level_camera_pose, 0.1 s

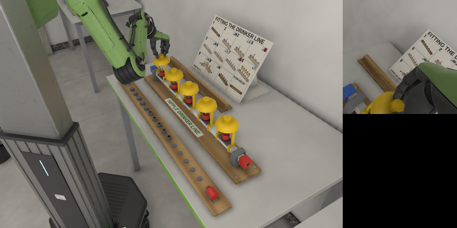R -90 591 1174, 1 100 0, 72 -1 70, 20, tips 15 27 124, 24 62 125, 7 63 125, -10 43 55. Base. Camera 786, -4 63 77, 100 7 0
R478648543501600500572499570020t500500500i500500500m500500500r500500500 B500500500

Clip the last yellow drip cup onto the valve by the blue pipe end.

R478649543500600502572499570005t501514496i499493498m500492497
